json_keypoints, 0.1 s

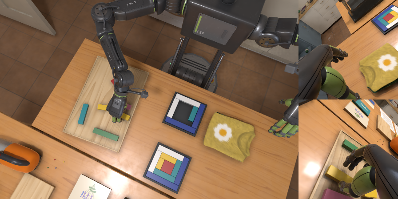R 579 -239 50, 5 0 -100, 100 -1 5, 32, tips 15 23 124, 24 71 125, 6 70 125, -10 41 66, -21 39 60. L 384 328 291, 0 0 -100, -100 0 0, 96, tips 15 12 123, 21 -106 124, 4 -106 125, -13 -107 122, -28 -104 102. Base. Camera 692 -32 1014, -24 -12 -96, -41 91 -1
{"right": {"points": [573.2, -239.2, 169.8, 552.9, -239.1, 48.7, 605.1, -239.4, 51.2], "thumb": [15.0, 23.2, 124.5], "index": [23.9, 70.5, 125.3], "middle": [6.1, 70.2, 125.5], "ring": [-10.2, 40.7, 66.2], "little": [-21.2, 38.8, 59.7]}, "left": {"points": [384.0, 328.6, 411.5, 325.8, 328.4, 291.5, 441.8, 328.5, 291.4], "thumb": [15.0, 12.0, 123.1], "index": [21.1, -105.6, 124.2], "middle": [4.0, -106.2, 125.3], "ring": [-12.6, -106.9, 121.5], "little": [-28.1, -104.4, 102.2]}, "base": [0.0, 0.0, 0.000]}

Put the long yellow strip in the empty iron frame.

{"right": {"points": [572.9, -239.3, 165.8, 552.3, -239.1, 44.7, 604.9, -239.8, 47.2], "thumb": [15.2, 23.2, 124.5], "index": [24.0, 70.0, 125.3], "ring": [-10.3, 40.8, 65.7], "little": [-20.9, 38.8, 59.7]}, "left": {"points": [383.9, 328.4, 411.5, 325.9, 328.3, 291.5, 441.9, 328.4, 291.4]}}
